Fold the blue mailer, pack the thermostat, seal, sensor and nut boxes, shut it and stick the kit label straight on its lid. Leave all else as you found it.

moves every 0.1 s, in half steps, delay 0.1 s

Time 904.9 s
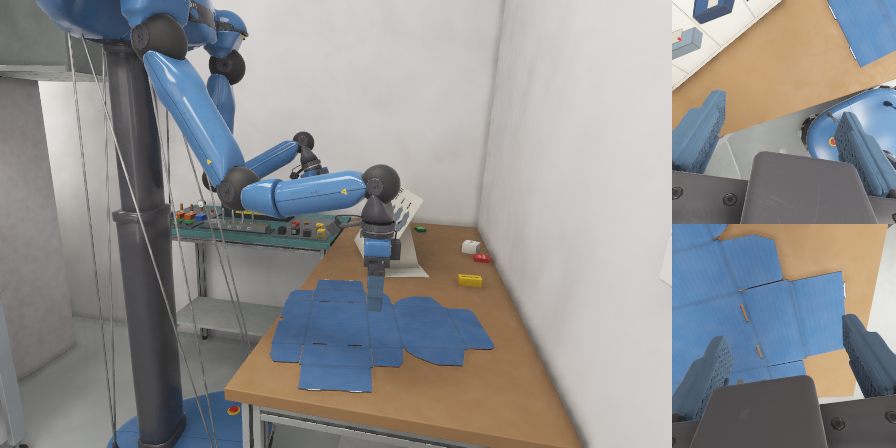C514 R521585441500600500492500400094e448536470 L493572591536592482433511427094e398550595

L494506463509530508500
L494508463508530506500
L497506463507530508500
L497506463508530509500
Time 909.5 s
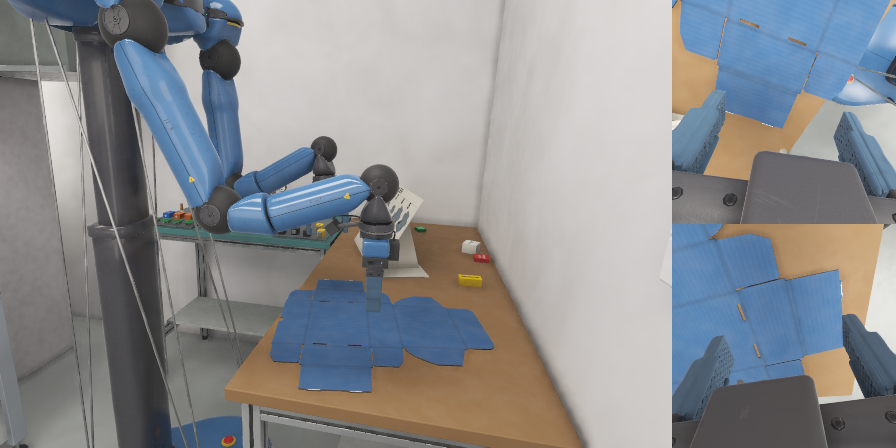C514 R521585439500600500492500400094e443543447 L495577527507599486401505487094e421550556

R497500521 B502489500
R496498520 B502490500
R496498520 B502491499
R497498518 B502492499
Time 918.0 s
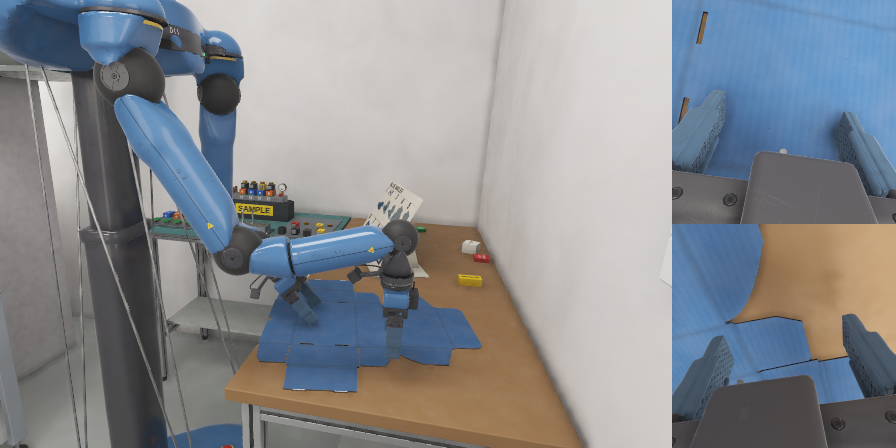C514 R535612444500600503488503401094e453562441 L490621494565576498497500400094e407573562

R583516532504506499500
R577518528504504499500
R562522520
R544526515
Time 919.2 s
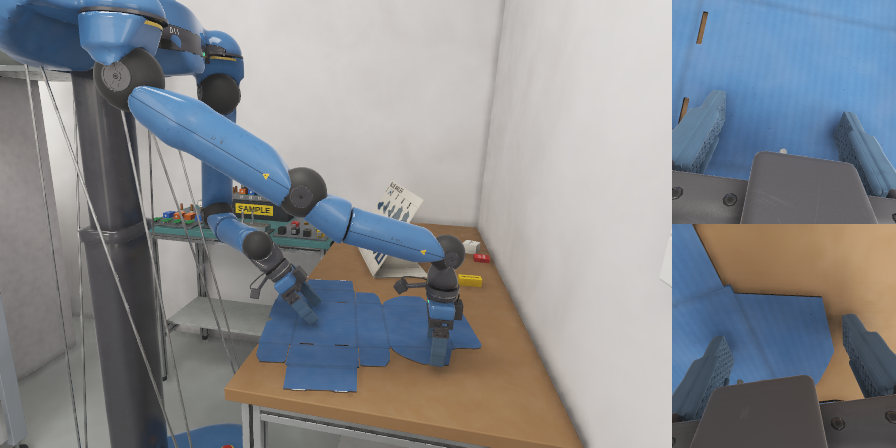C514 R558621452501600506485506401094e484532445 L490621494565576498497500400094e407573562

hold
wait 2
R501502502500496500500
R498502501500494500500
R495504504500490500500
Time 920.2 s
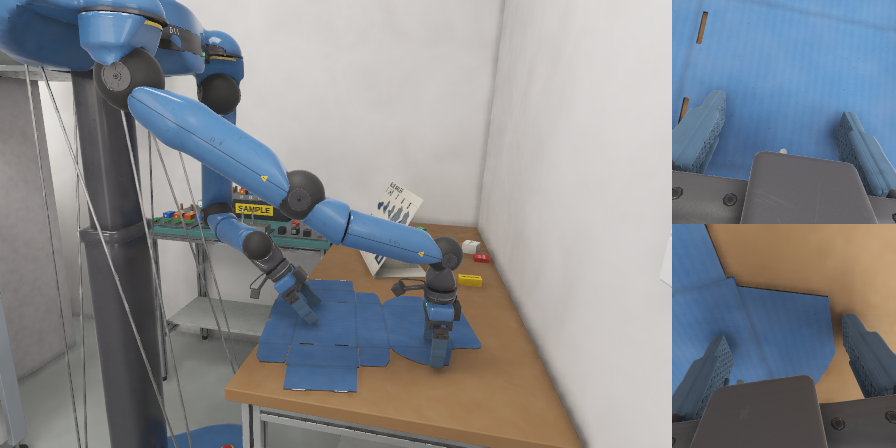C514 R557622453501600506493506400094e483534445 L490621494565576498497500400094e407572562

R498506501 L495512507
R500504500 L495514507
R499504498
hold
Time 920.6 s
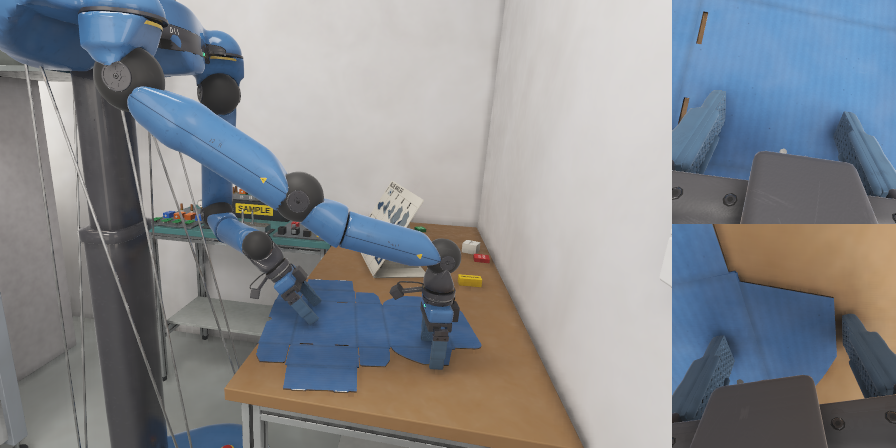C514 R557623453500600506498506400094e483534445 L490621494565576498497500400094e407572562

L497514505
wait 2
R498504501
R498504504
R498504507
R498504510
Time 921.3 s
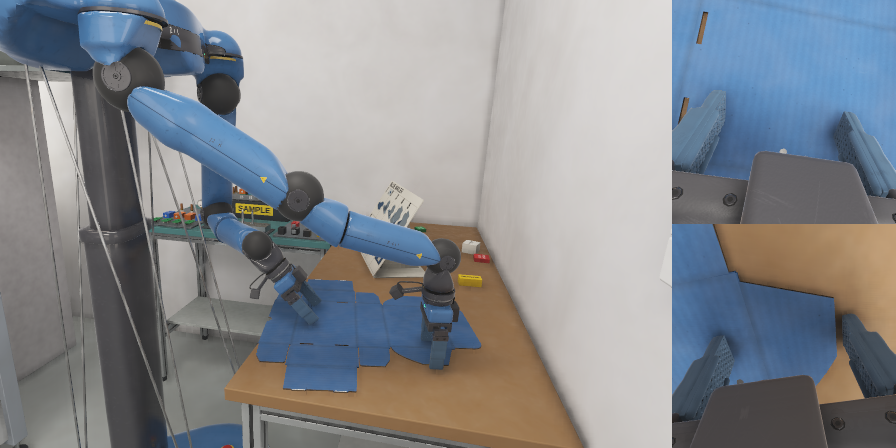C514 R557623453501600506498506400094e483534445 L490621494565576498497500400094e407572562

R498504510
R499506508
R499504508
R498502507
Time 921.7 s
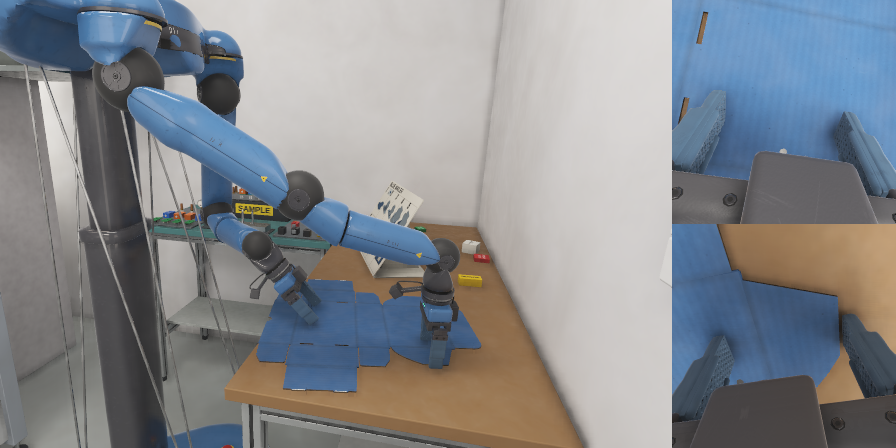C514 R557623454500600505498505400094e483534446 L490621494565576498497500400094e407572562

R498498504506500500500
R500494503510500499500
R500490503513500500500
R500486503513500500500
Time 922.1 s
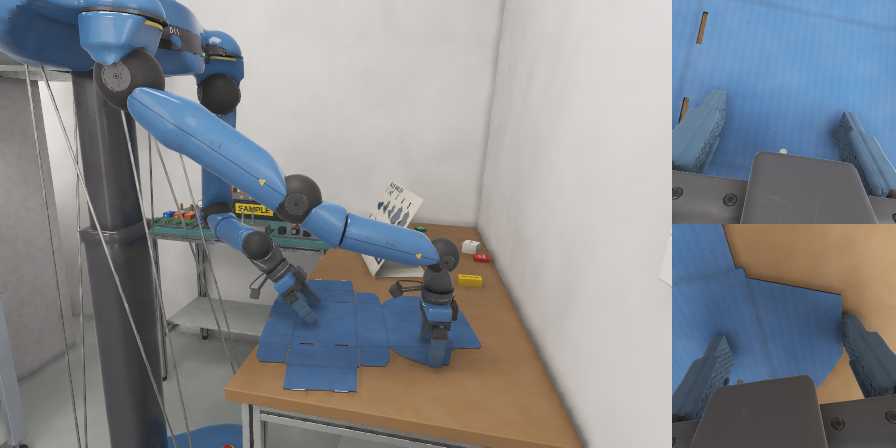C514 R556623454501600509498509400094e481536445 L490621494565576498497500400094e407572562

R500484503514500501500
R501484504516500500500
R503484503516500500500
R501484502516500500500
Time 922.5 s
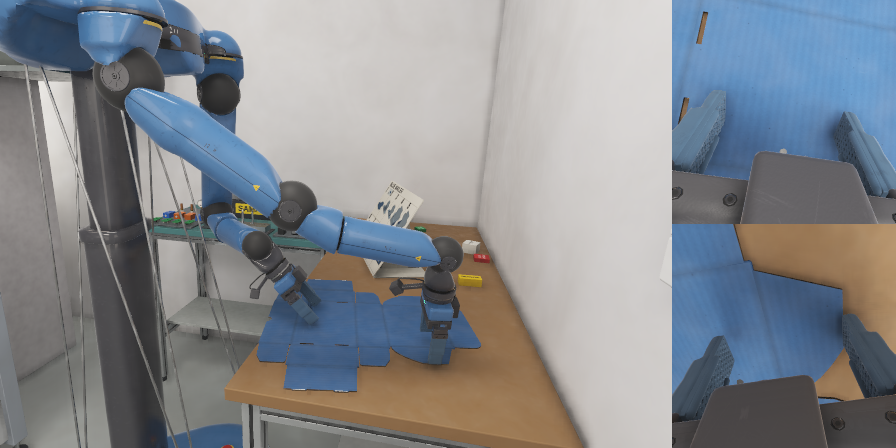C514 R556619455501598519498519402094e479539442 L490621494565576498497500400094e407572562

R501482502514500501500
R500486500511500501500
R502492499507500499500
R500498500503500500500
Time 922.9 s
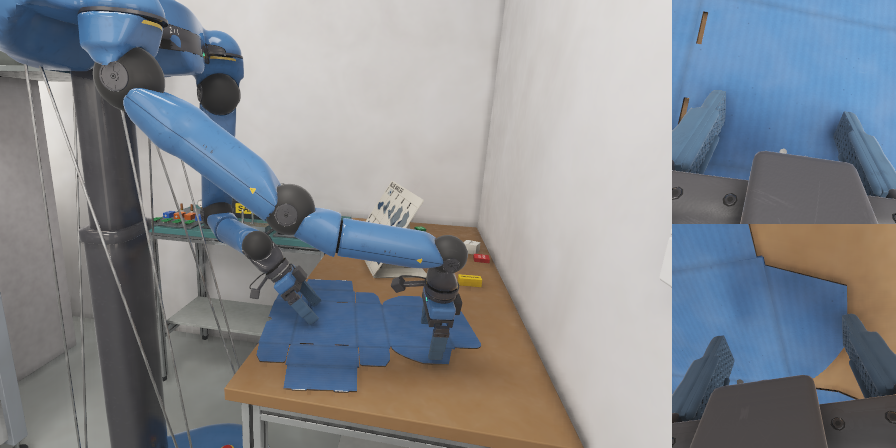C514 R556616455501596529498529404094e479540439 L490621494565576498497500400094e407572562

hold
hold
hold
R502508499494500500500
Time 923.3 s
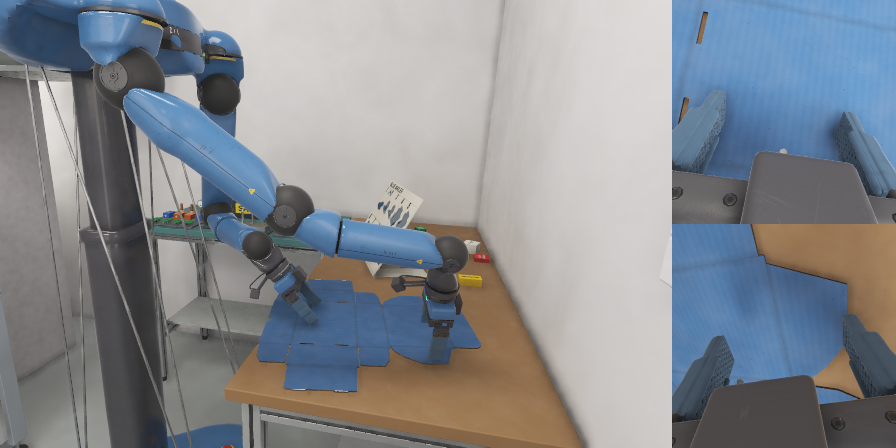C514 R556615455501595531498531405094e478540439 L490621494565576498497500400094e407572562

R500514494489500499500
R500514494486500502500
R500514497486500502500
R502512499484500500500
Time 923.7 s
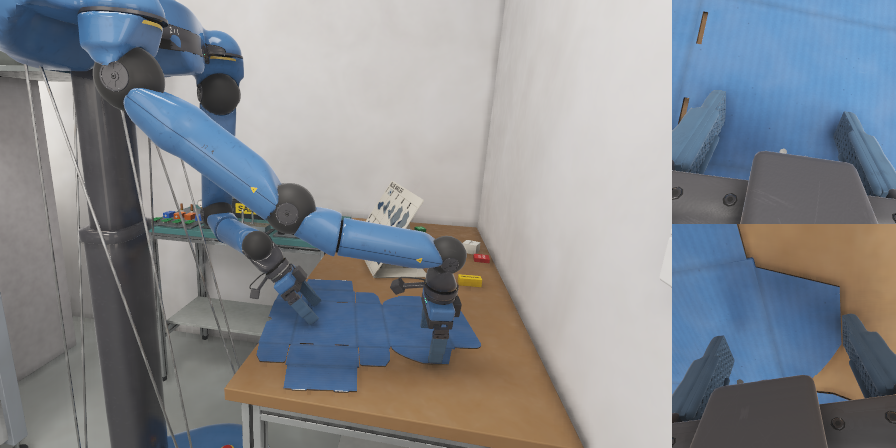C514 R556618454500597523498523403094e479540440 L490621494565576498497500400094e407572562

R502512499484502500500
R502512499486500499500
R502512499487500500500
R500512500490500501500
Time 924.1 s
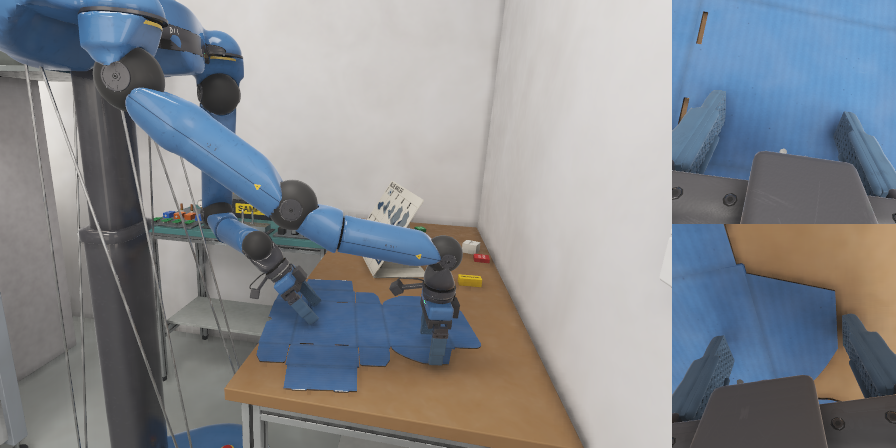C514 R556621454500599512498512401094e480538443 L490621494565576498497500400094e407572562

R501510502494500500500
R501510502497500500500
R501506502497500500500
R500506503
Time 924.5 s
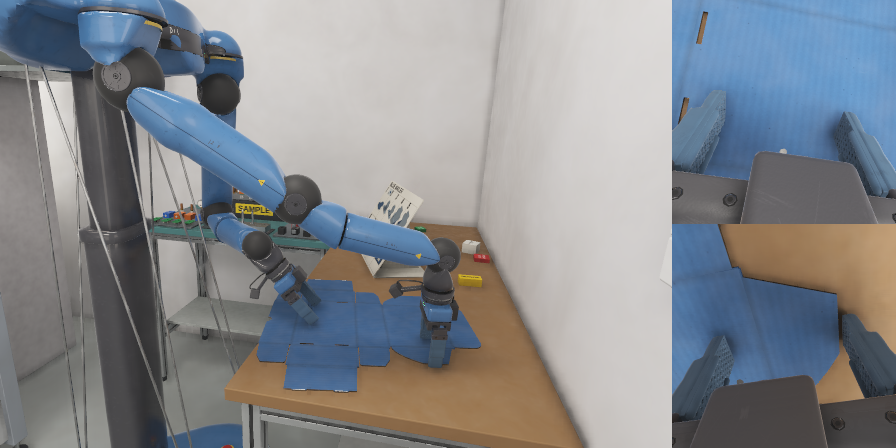C514 R556623454500600508498508400094e482536445 L490621494565576498497500400094e407572562

R500504506
R501502507
R501502507
R501502507
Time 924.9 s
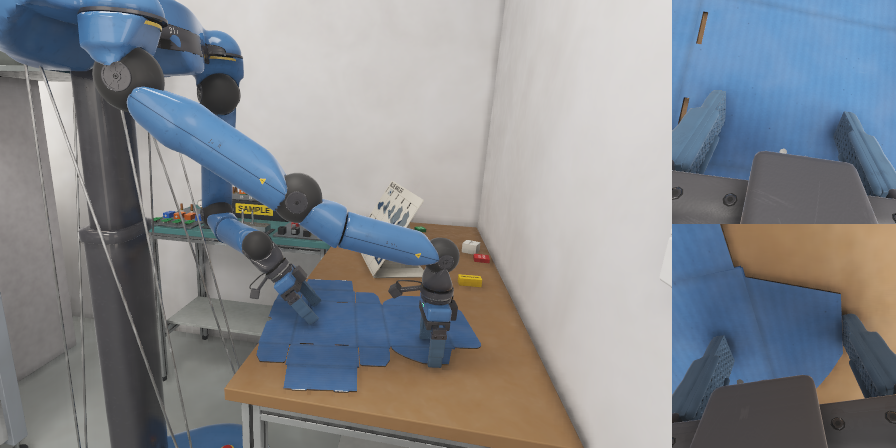C514 R556623455500600507498507400094e482535446 L490621494565576498497500400094e407572562

R501502507
R501502507
hold
hold
R502502509
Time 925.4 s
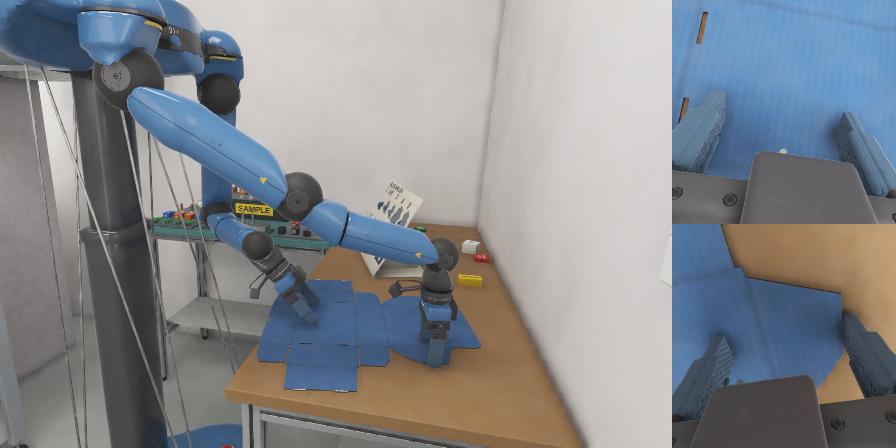C514 R556623455500600506498506400094e482535446 L490621494565576498497500400094e407572562

hold
R502498511506500500500
R501492510510500499500
R501488507514502501500
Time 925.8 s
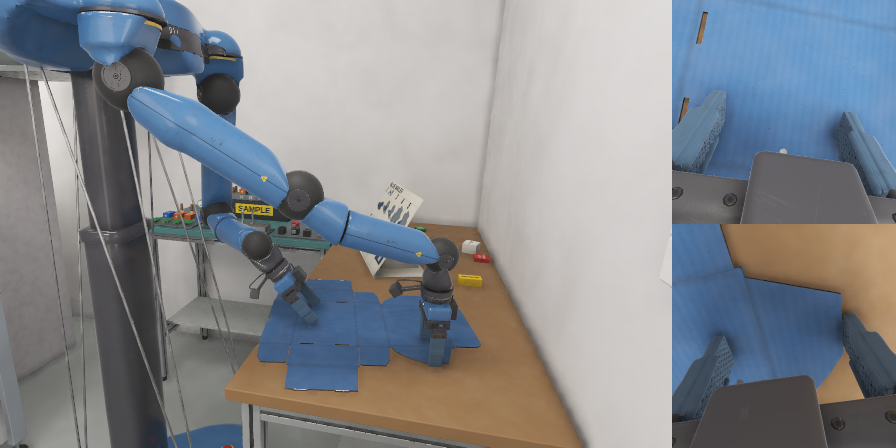C514 R557623456500600507498507400094e483534446 L490621495565576499498500400094e407572562

R498484504517502501500
R498482504518500500500
R497482505520500501500
R498480507520500501500
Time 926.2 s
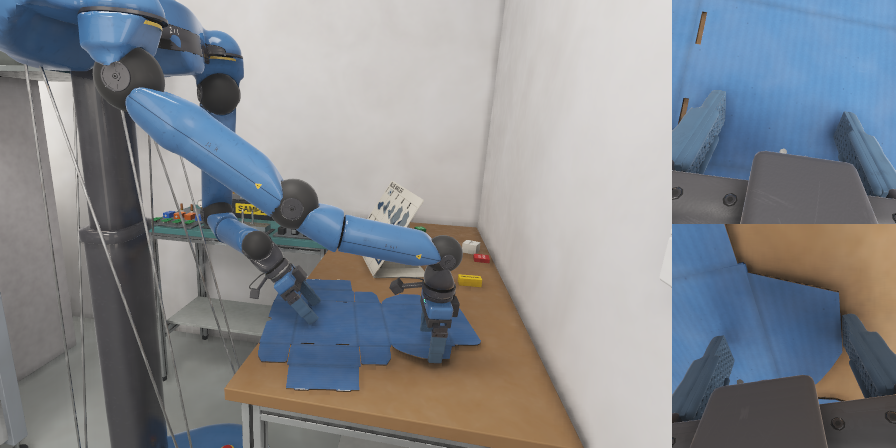C514 R557620456501598518498518402094e480538443 L490621495565576499498500400094e407572562

R499482508518500500500
R501484510518502500500
R499484508517502501500
R500490506
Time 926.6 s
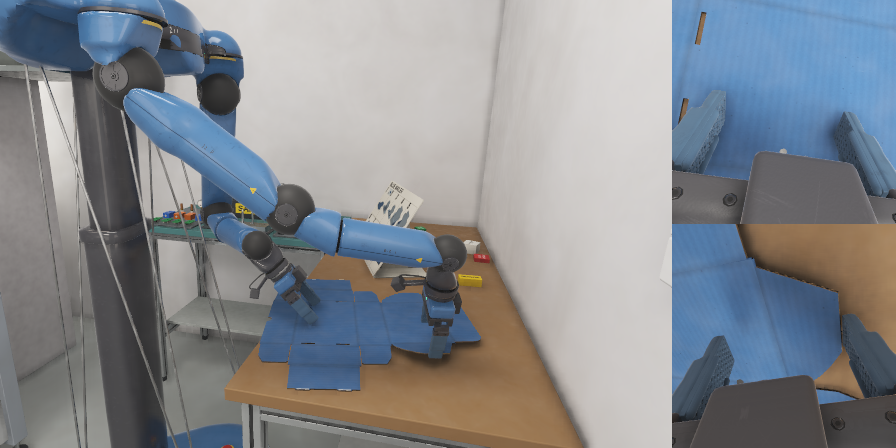C514 R557615457501595530498530405094e479540440 L490621495565576499498500400094e407572562

hold
hold
hold
hold
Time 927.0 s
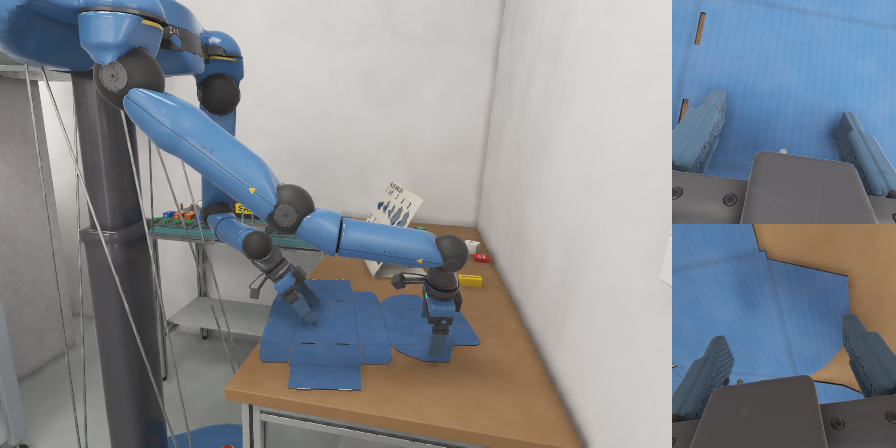C514 R557614458501594534498534406094e479540439 L490621495565576499498500400094e407573562

hold
R502502499
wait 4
Re497516500 L498512501e497510503
Re494530500 Le497522503
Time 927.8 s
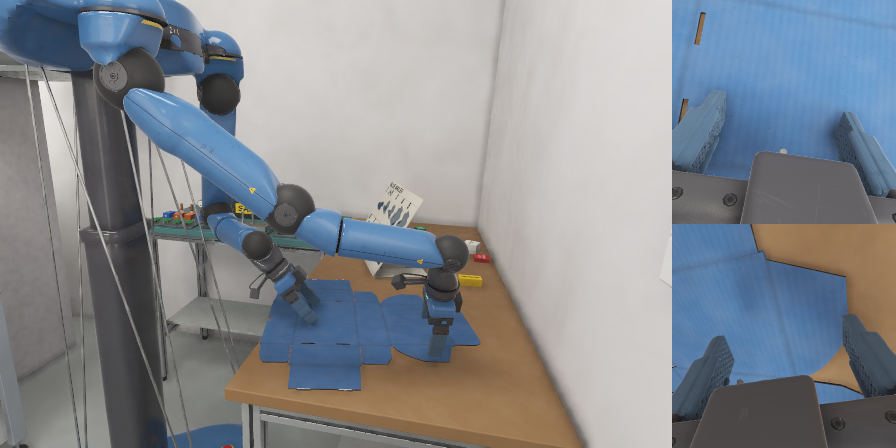C514 R557614457501594534497534406094e479540439 L490621495565576499498500400094e407572562

R500500500e492538499 Le497528503
Re494540500 Le498532501
Re494540500 Le498534501
Re497534500 Le498530501
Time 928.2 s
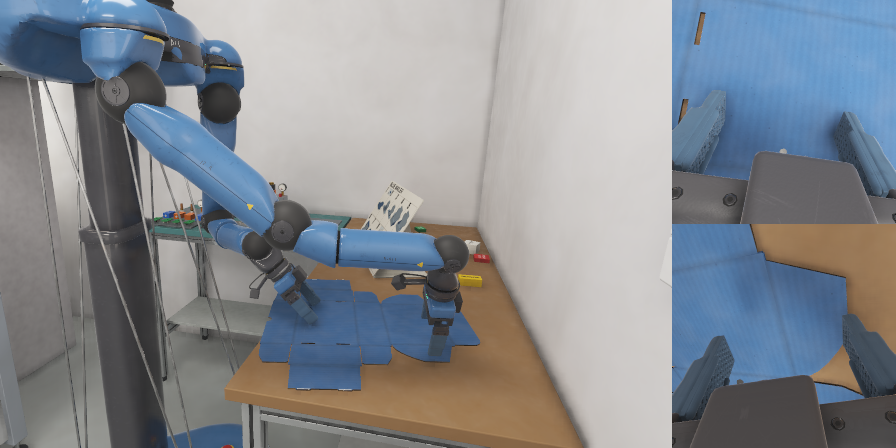C514 R557614457501594534497534406094e477548439 L490621495565576499498500400094e407578562

Re499526498 L498514501e498524501
R500502500
hold
hold
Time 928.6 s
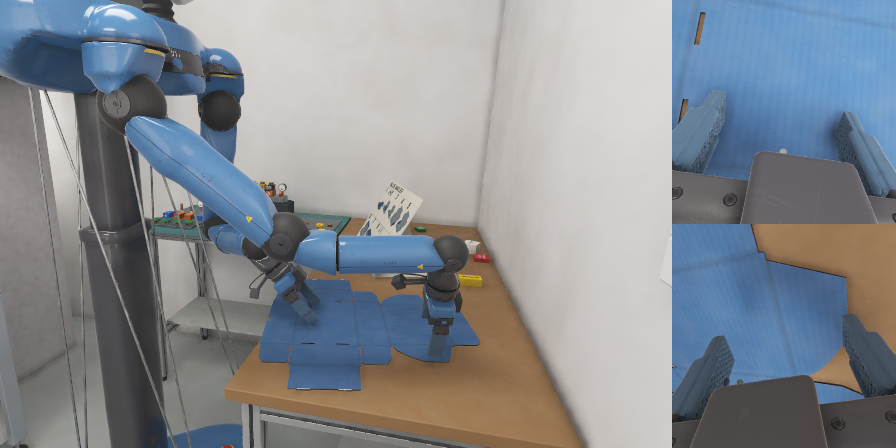C514 R557614457501594534497534406094e476554439 L490621495565576499498500400094e407583562

hold
R503502500
R503506497494498500500
R502512496487498500500
R502514496484498500500
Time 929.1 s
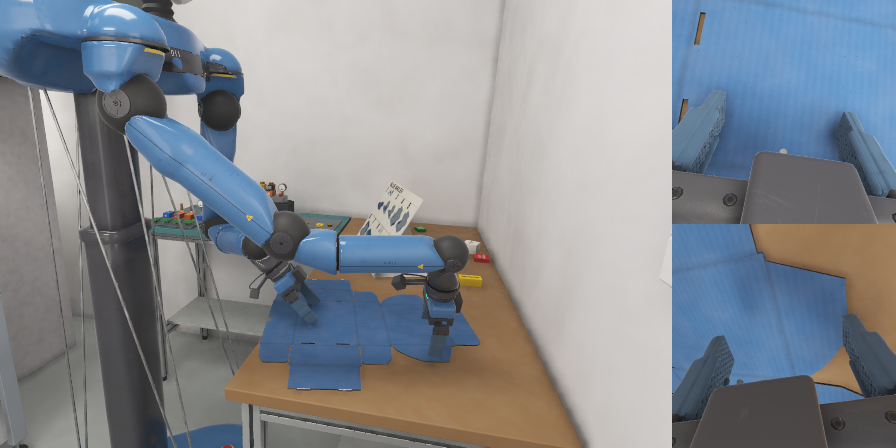C514 R557615457501594533498533406094e477553439 L490621495565576499498500400094e407583562

R502516496484498500500
R500516494484498500500
R500516494484498500500
R502516496484500500500
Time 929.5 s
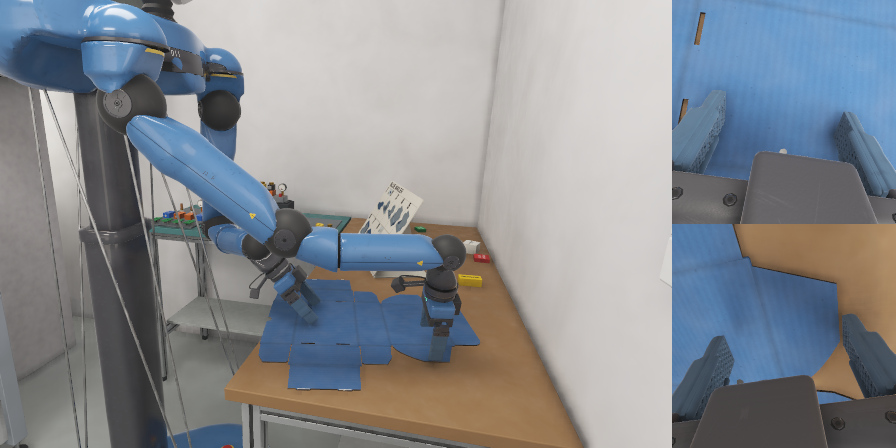C514 R557618456500598521499521402094e477552442 L490621495565576499498500400094e407583562

R502516499484500500500
R501516502489498499500
R500514503492500499500
R501512502493500501500
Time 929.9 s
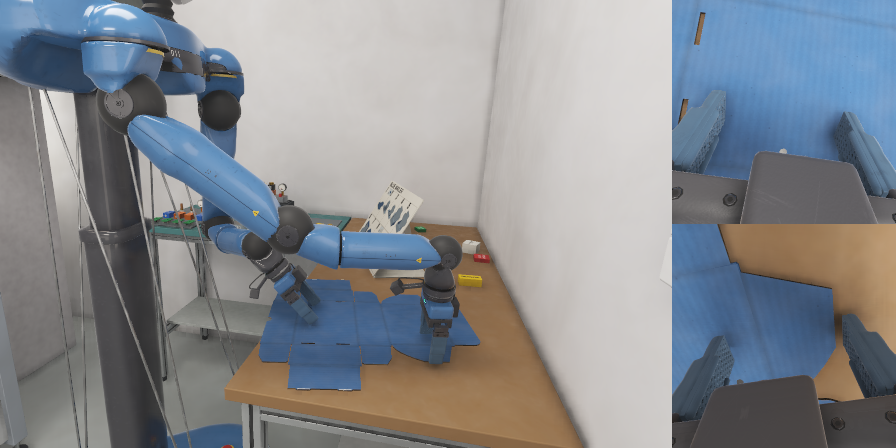C514 R557622456500599511500511401094e478551445 L490621495565576498498500400094e407583562

R500510503494500500500
R500506506
R501502510
R502502511
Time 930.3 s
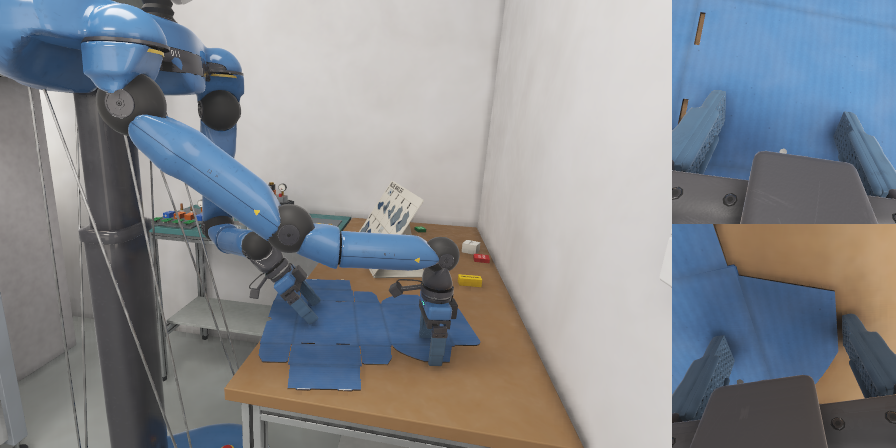C514 R557623456500600506500506400094e478551446 L490621495565576499498500400094e407583562

R501498510506500500500
R502490509518500500500
R501482507531500502500
R501478504538500501500
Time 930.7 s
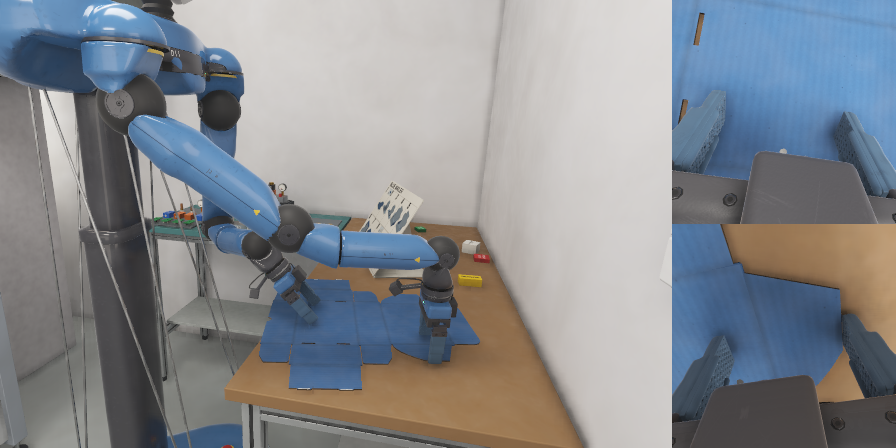C514 R557622458500599512500512401094e478551445 L490621495565576499498500400094e407583562

R501474504538500501500
R501476502537500500500
R500476500537500500500
R500478500537500500500
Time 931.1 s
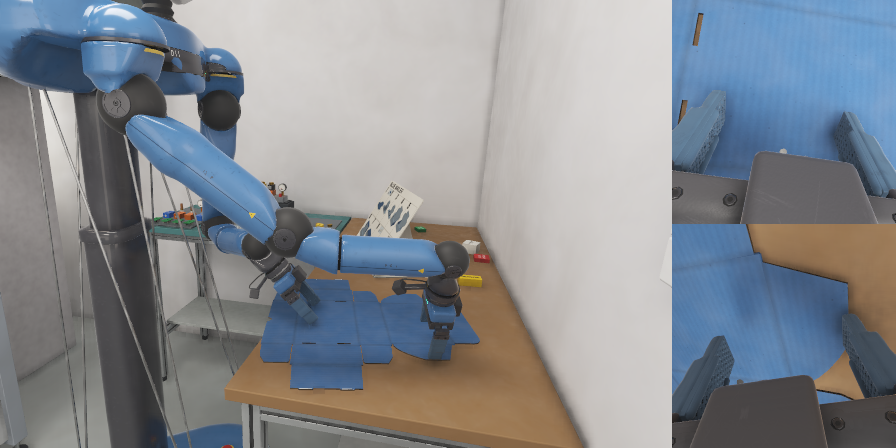C514 R557617459500592539501539408094e478551439 L490621495565576499498500400094e407583562

R502476499537502500500
R502476499537502500500
R501476502537504497500
R500478503536506493500
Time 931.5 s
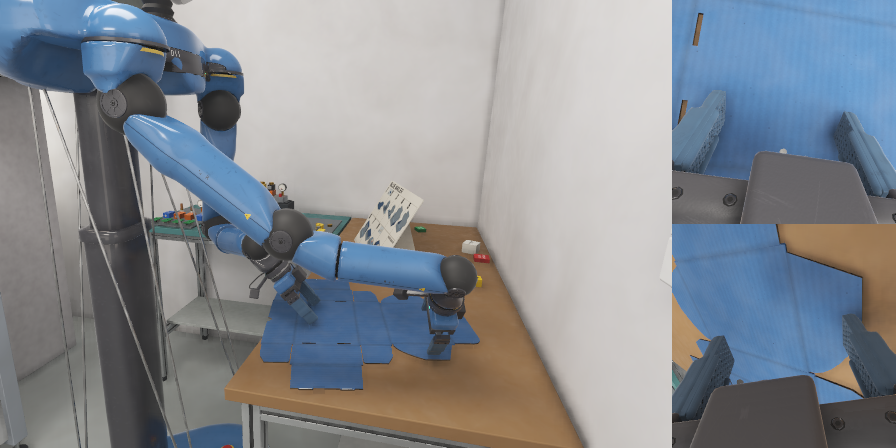C514 R557611459500578563500563422094e479550432 L490621495565576499498500400094e407583562

R497482503533508490500
R495482504532508488500
R495482504532510485500
R494482505530510482500
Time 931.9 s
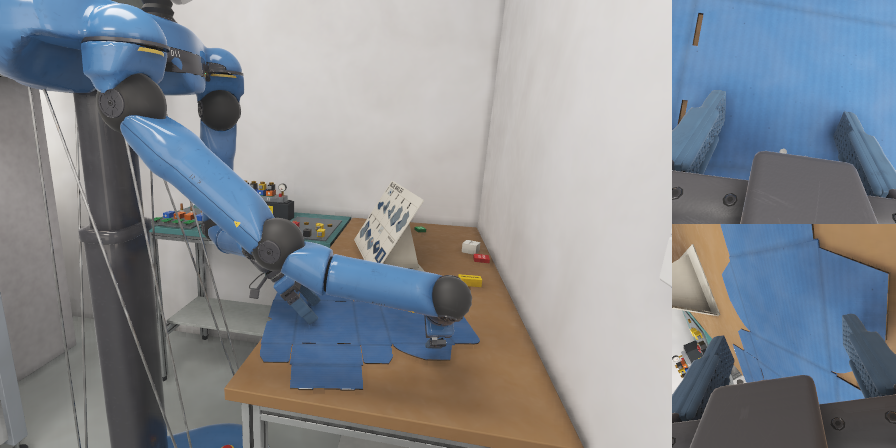C514 R556607460509559581502581441094e474555427 L490621495565576499498500400094e407583562

R490482503528510481500
R491484502526506481500
R493488501520502483500
R497492500511500491500
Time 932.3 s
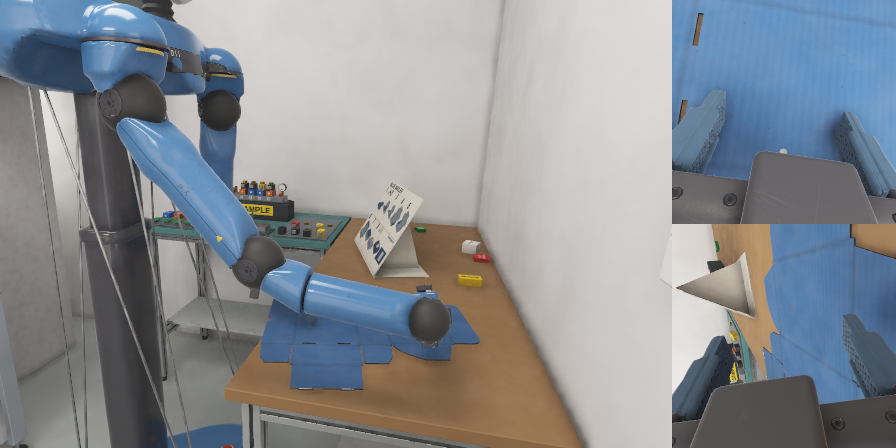C514 R554602460522538590511591459094e465563426 L490621495565576499498500400094e407583562

hold
hold
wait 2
R501502502
hold
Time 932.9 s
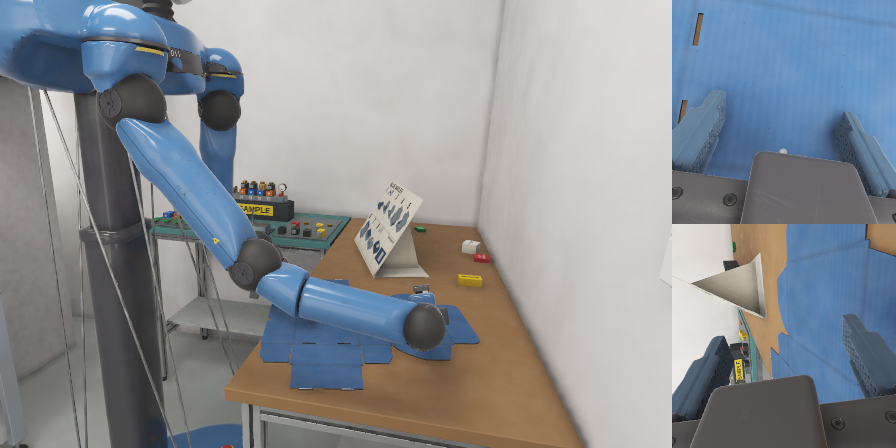C514 R553601460524533591515592463094e464563426 L490621495565576499498500400094e407583562

R501502502
hold
hold
R494502502497496497500 L496496501
R485504505495490491493 L489480502
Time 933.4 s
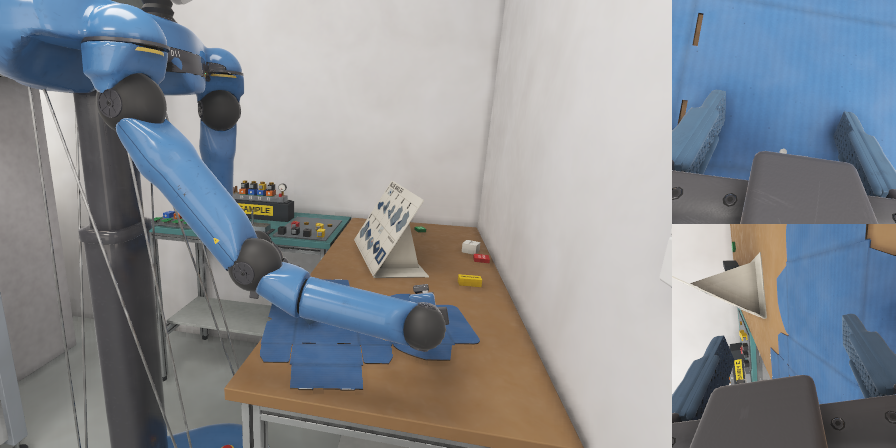C514 R553601461524533591515592463094e464563426 L490621495565576499498500400094e407583562

R475506508490484485500 L481472506507508499500
R468506512486480481489 L472474511514514498500
R464504513486478481500 L471482512516518497500
R464506513484476482496 L471490512519520497500
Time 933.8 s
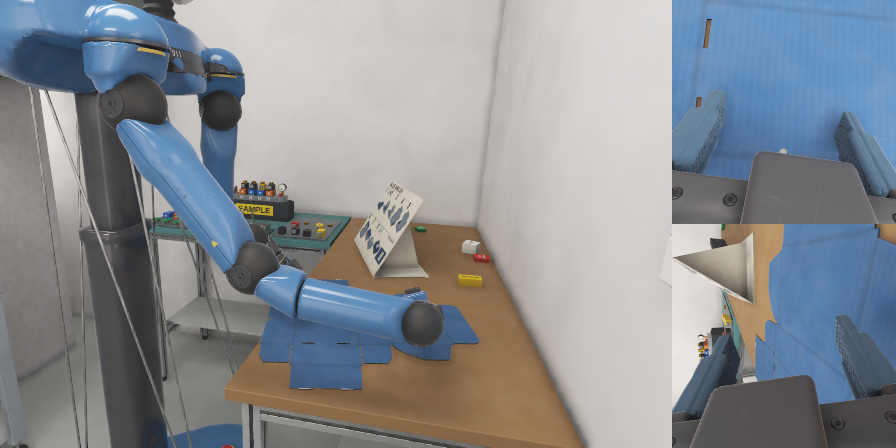C514 R549603462517538591528587459083e462566427 L486616496565576499492506400094e407583565

R468510512483476480500 L469494510520520496500
R468512512486478481495 L468494509520520496500
R468510512486478481500 L477496504516514497500
R471508512487478482500 L489498502507506499500
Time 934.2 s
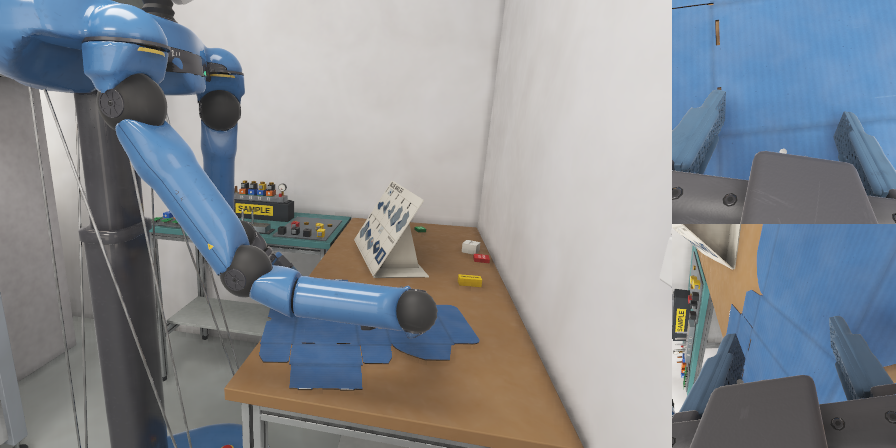C514 R541605465508546588548576456074e459568430 L479614499567574500477520405094e406581571

R482504507491486489500
hold
R500500500
hold
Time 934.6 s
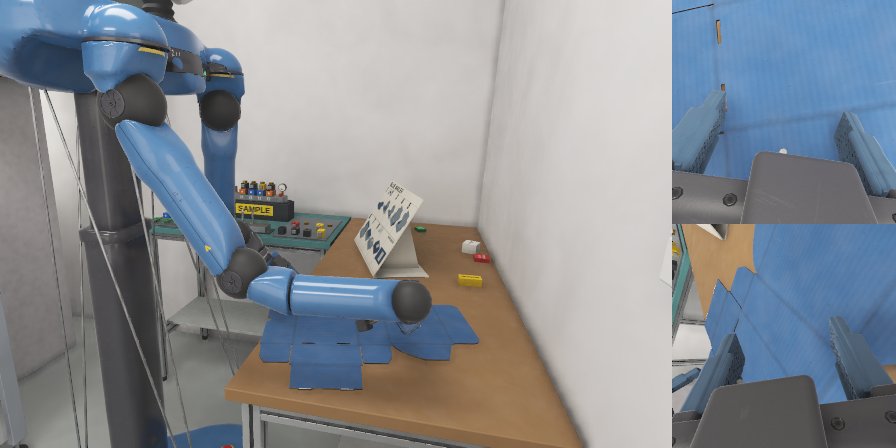C514 R537606467503552585559568456074e457570431 L477614499567574501475524406094e407581571

R499500498500500500503
R493502501497496497500 L498500501503506500500
R485504505493492492496 L496498501504514499500
R477508507491486487500 L493496504507522499500
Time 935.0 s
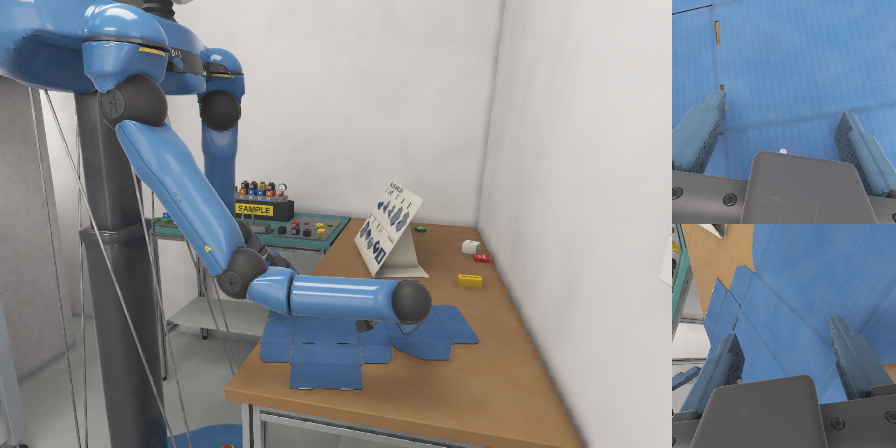C514 R536606467502553585560567457077e457570431 L477614499567574500473524407094e406581572

R471510506488482484490 L491494505510530499500
R471510506487480485500 L491496508510532499500
R471510506487480485492 L489496509510532499500
R471510506487480482500 L488496505510532499500
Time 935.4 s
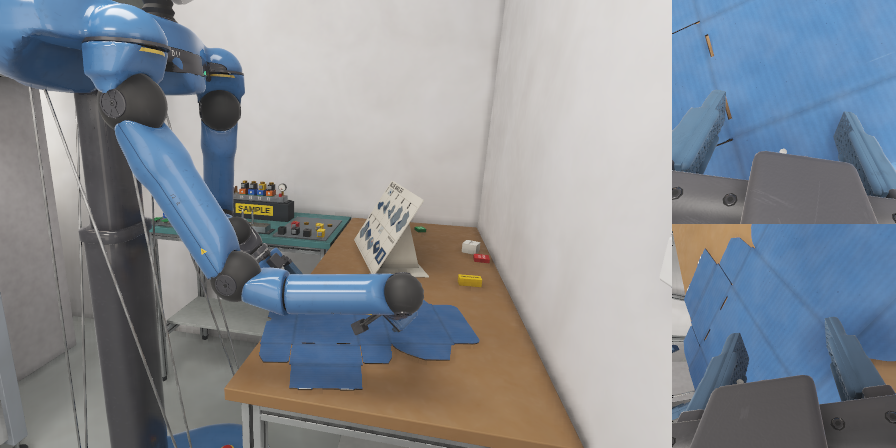C514 R531608468498560580572556460067e453572433 L476613500567574491455531416094e403579577

R472510508487480482500 L488494505509530498500
R471512506486480483500 L488494505509530498500
R471512504486482483495 L490496503510532499500
R470514505488482484500 L491496505510532499500
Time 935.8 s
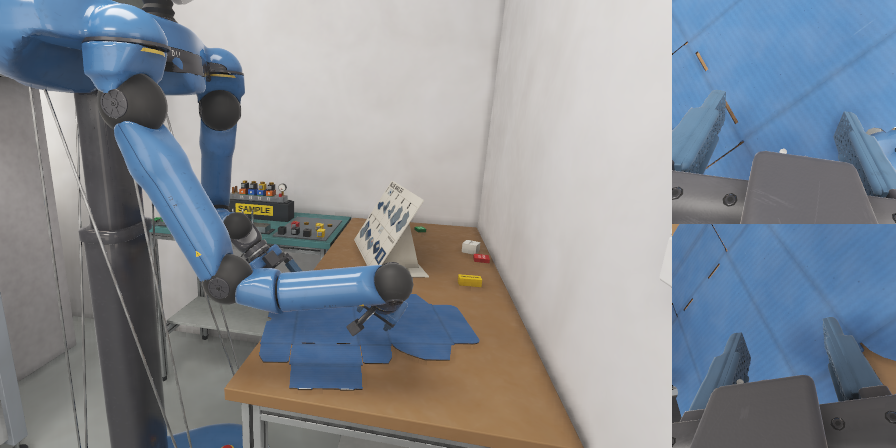C514 R525610470495568573584542467064e448575436 L473612501564574481437537432094e398576583

R471514506488480484497 L491494505510532499500
R472512508486480483500 L491494505510532499500
R471512509486480483497 L490496506510530499500
R472512508487480482500 L488496508510530499500
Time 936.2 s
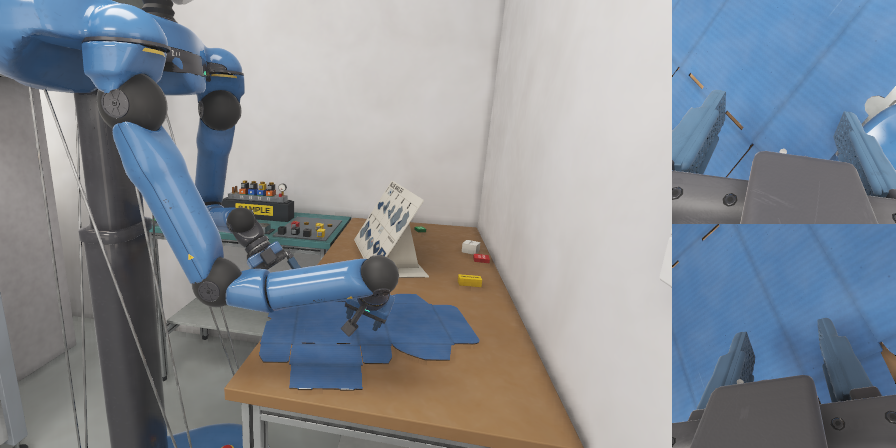C514 R518613471494576565593527476056e442578438 L471611502558576471422542453094e391573585

R472512508487480482497 L488496508509532498500
R474510507487480485500 L488496508509532498500
R474512507487480485497 L488496508510532499500
R473512505487480482500 L488494508510532499500
